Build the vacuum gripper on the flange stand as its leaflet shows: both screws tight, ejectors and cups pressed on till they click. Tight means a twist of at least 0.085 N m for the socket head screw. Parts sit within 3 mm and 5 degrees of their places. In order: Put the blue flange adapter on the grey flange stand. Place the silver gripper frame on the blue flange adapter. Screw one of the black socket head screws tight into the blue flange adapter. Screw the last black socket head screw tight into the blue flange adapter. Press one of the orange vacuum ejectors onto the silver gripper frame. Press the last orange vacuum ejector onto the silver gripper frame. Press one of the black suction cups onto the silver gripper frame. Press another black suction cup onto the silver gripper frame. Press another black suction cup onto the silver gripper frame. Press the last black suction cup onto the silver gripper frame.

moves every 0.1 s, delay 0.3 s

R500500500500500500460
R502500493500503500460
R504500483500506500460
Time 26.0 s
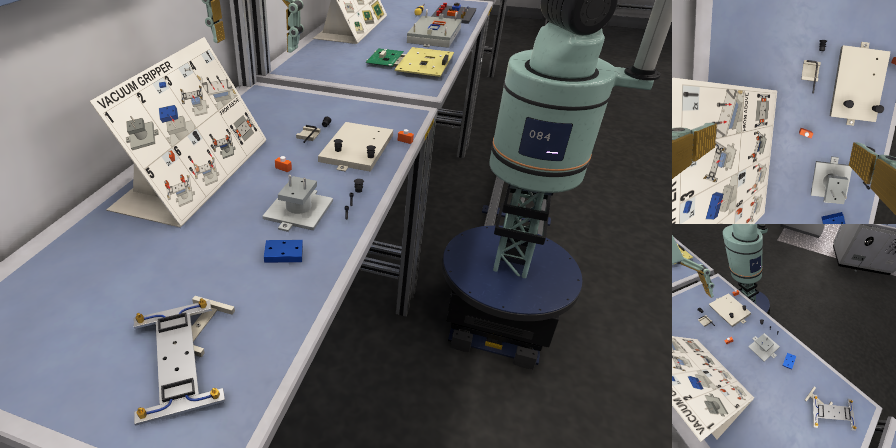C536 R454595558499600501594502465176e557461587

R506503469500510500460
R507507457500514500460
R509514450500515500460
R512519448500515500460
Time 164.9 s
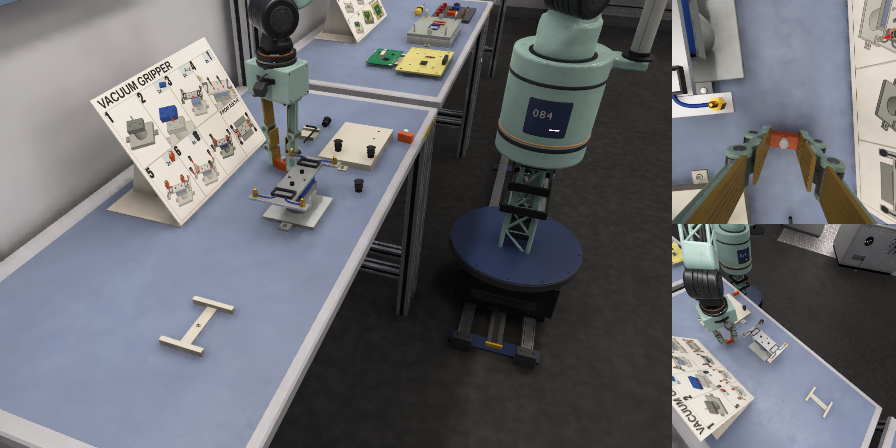C536 R468656540501600499416502555039e550500584

R499490499
hold
hold
hold
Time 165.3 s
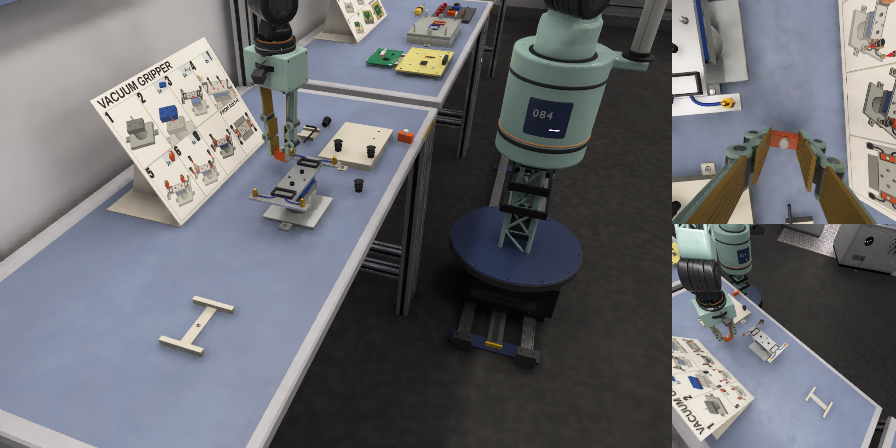C536 R468649539501600498416501555039e552496585

R501489498500499500500
R501476495500498500500
R502461488500497500500
R503454481500497500500
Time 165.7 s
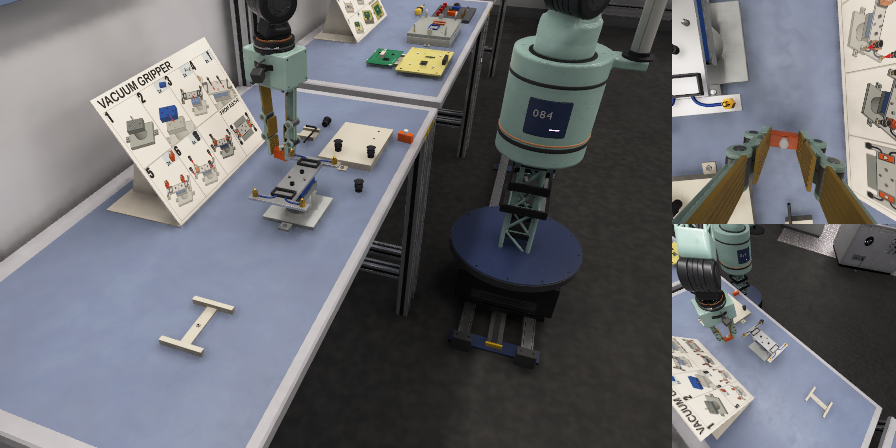C536 R468649539501600499416502555039e552496585

R504451473500496500500
R502453466500496500500
R503462457501496499500
R505472450500496499500
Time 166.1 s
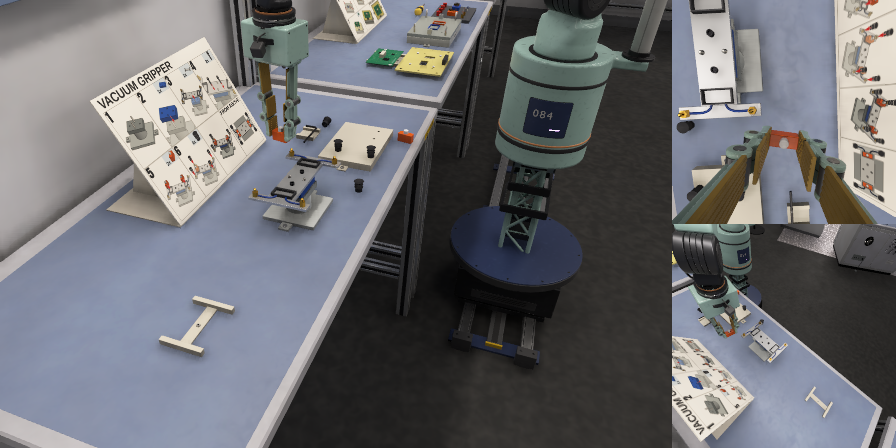C536 R469631533500600498414501551039e557490585

R507487443500495500500
R508500441499495500500
R508514441499495501500
R508523444499495501500
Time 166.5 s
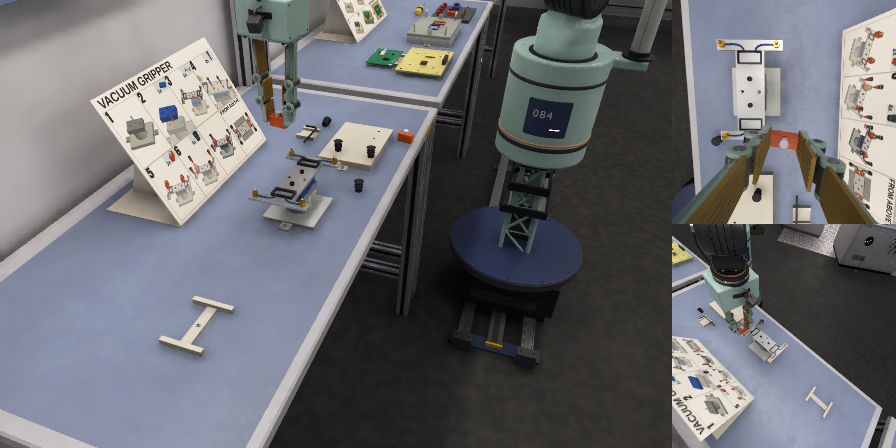C536 R470615513501600499411501545039e562490577

R506531450498495501500
R504537459498495501500
R502533475
R501525489498498501500
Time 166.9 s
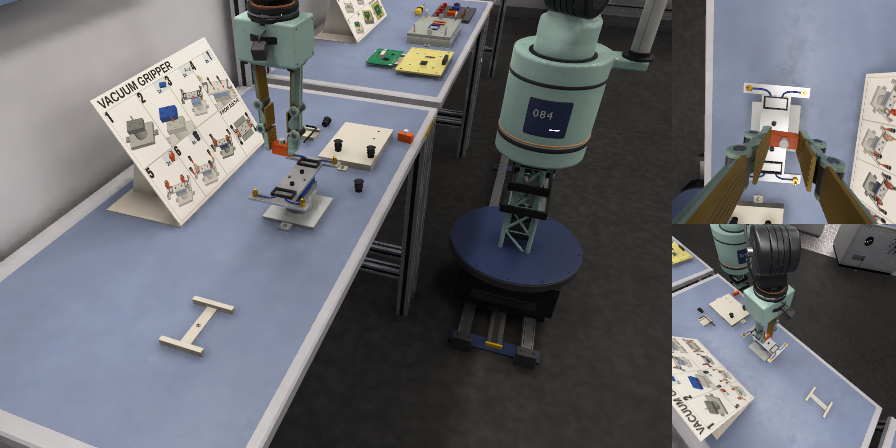C536 R474621488501600500408501538039e562504562

R500513498
hold
hold
hold
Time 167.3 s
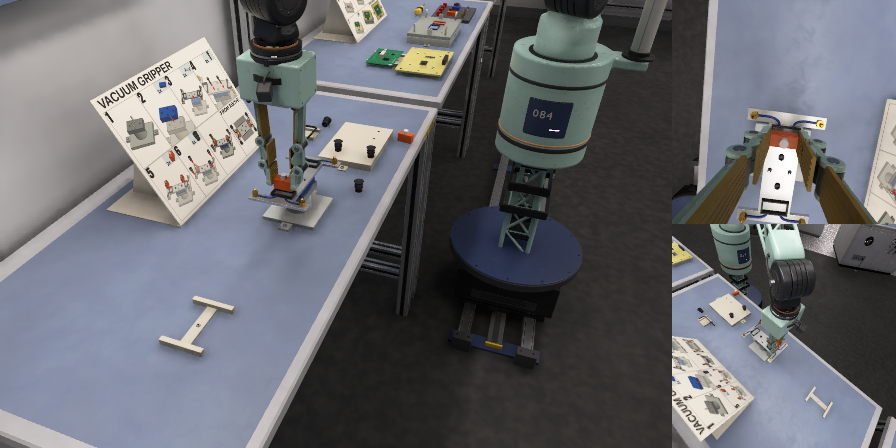C536 R475633479500600499406501534039e560516553

hold
hold
R500501500
hold
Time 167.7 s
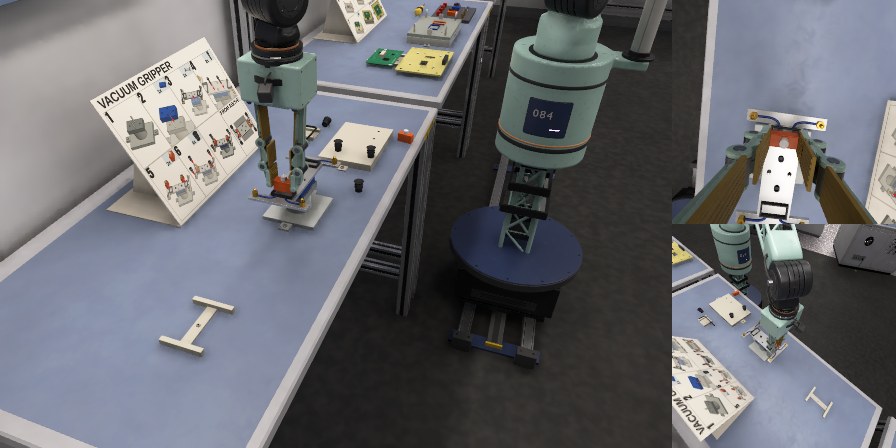C536 R475634479500600498406501534039e561515554

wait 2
R499500500
R499501500501500499500
R499503500
R500505499
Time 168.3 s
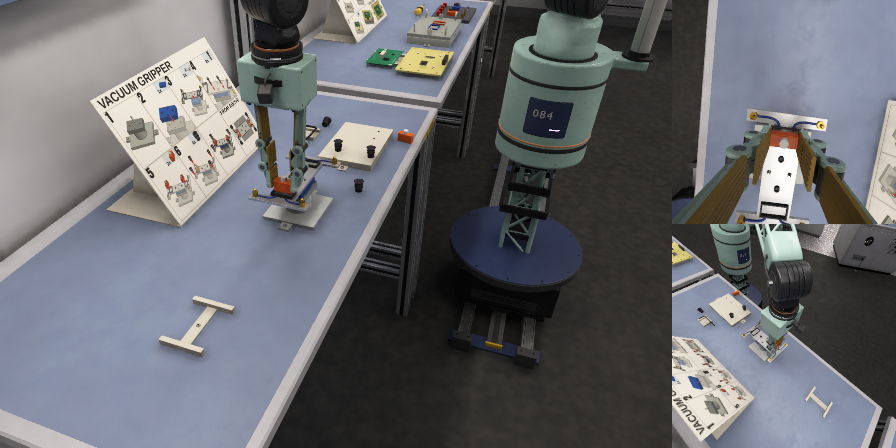C536 R475634479500600498406501534039e560516554

R500505499
R500506499
R500507500
R500507500
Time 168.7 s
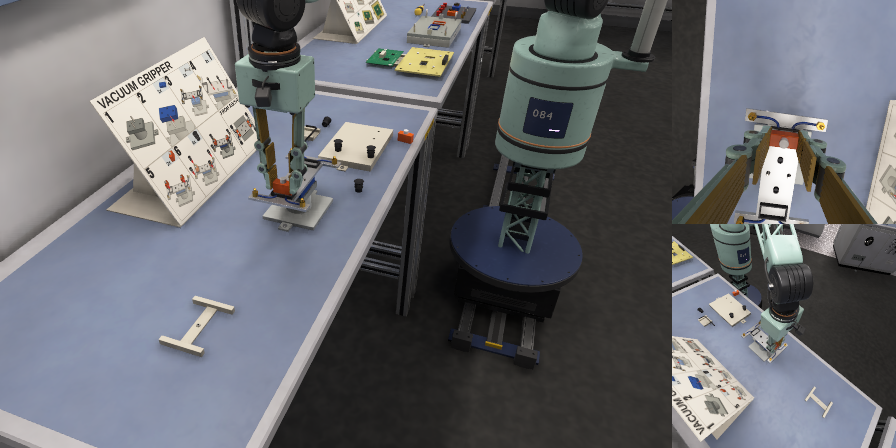C536 R474635479501600499406501534039e560518553

hold
R500506500
R500504500
R500502501
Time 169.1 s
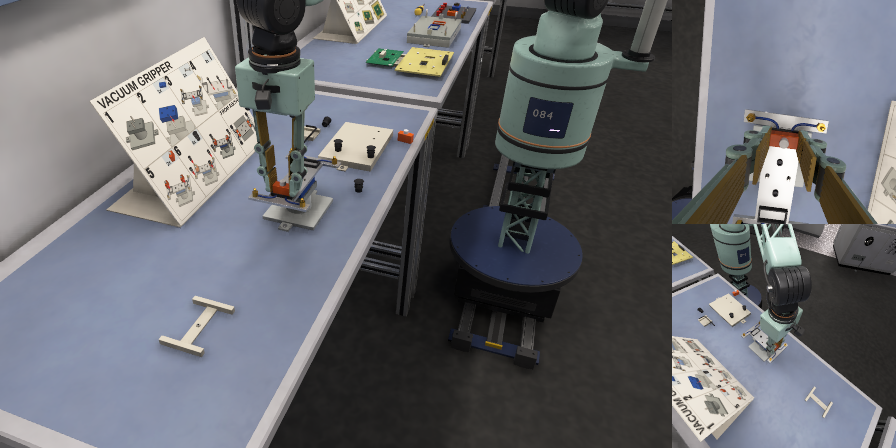C536 R474636479501600499406501534039e559519553

hold
hold
R500502500500500500515
R500502500500500500511
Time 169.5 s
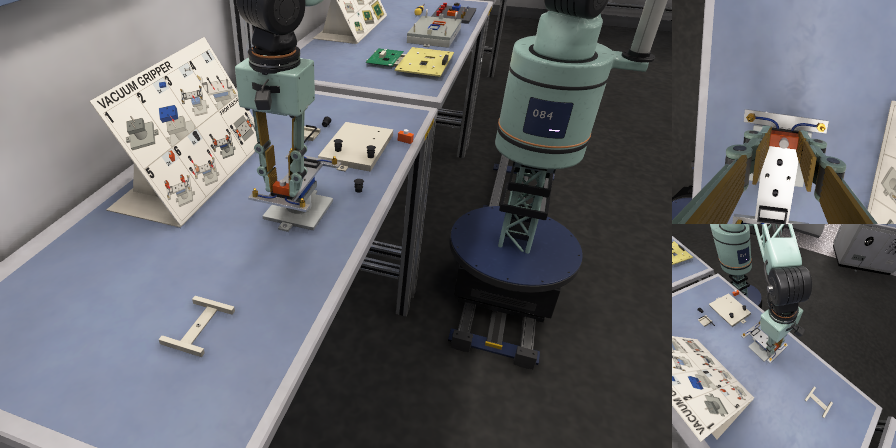C536 R474636479501600499406501534039e559519553

hold
hold
R500493501
R500482501
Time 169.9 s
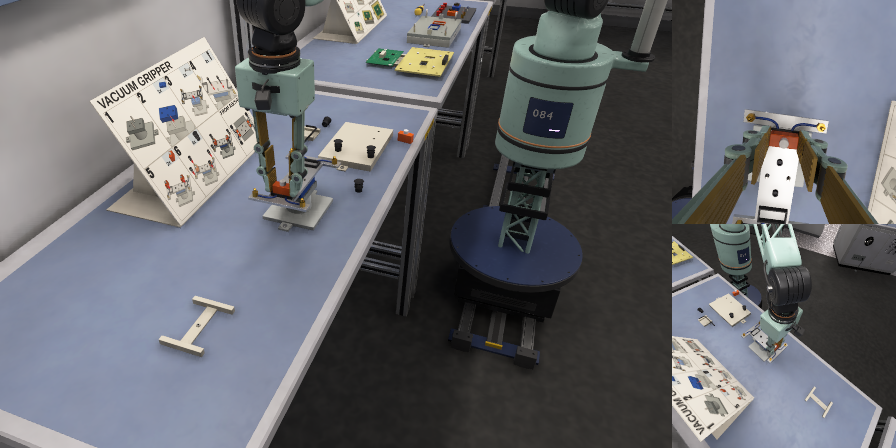C536 R474637479501600499406501534047e559519553

R502475503500498500500
R506478507500494500500
R511485515500490500483
R516491524500487500500
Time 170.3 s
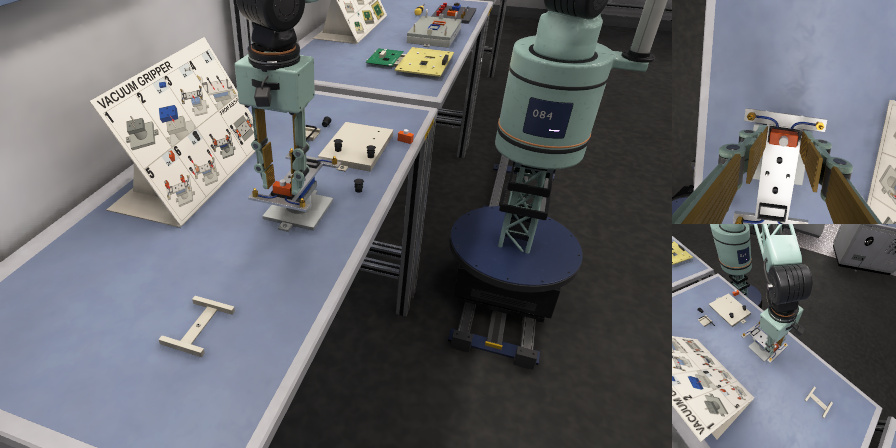C536 R474633479501600499406501534050e560517554

R521495531501486500500
R524498534501486499500
R527500537501486499500
R531501542501485499500
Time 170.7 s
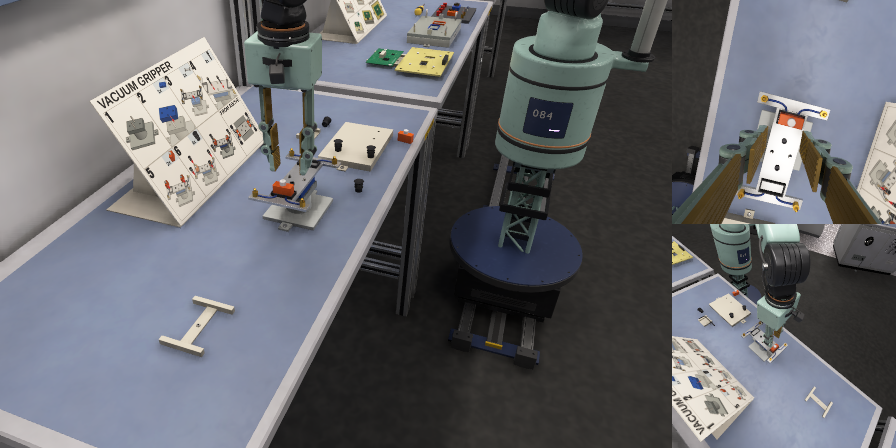C536 R479627486500600499402501520045e564504559

R535503544501485499500
R538506545501484498500
R539508548502484498500
R535508550502484498500
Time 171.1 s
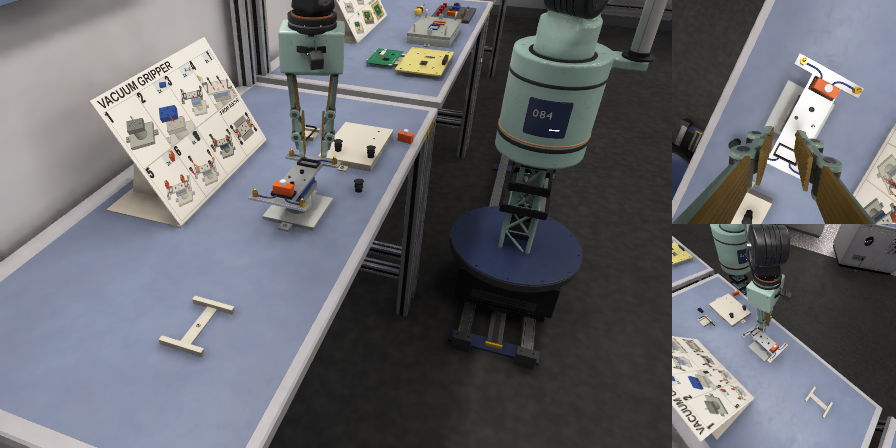C536 R491627502500600498400500498033e572486569

R533509550502484498500
R533509549502484498500
R535509548502483498500
R535511547502483498500
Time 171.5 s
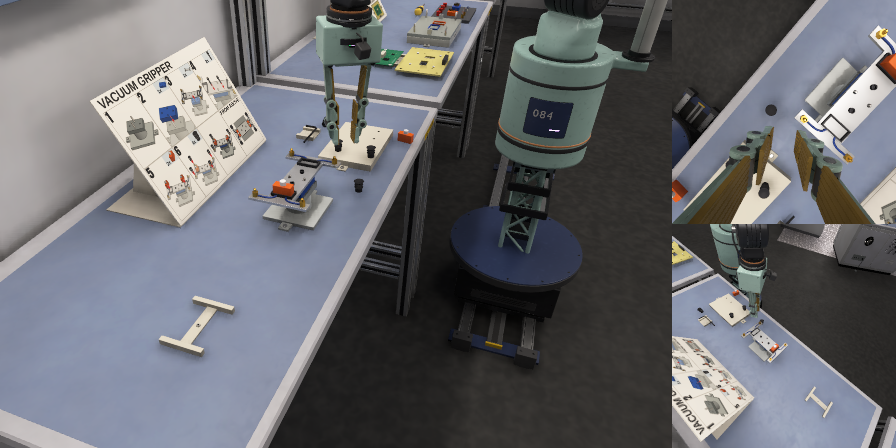C536 R508630523499600498404499473033e581470580

R534512547503484498500
R534512547503483498500
R534511547502483498500
R535513547502483498500
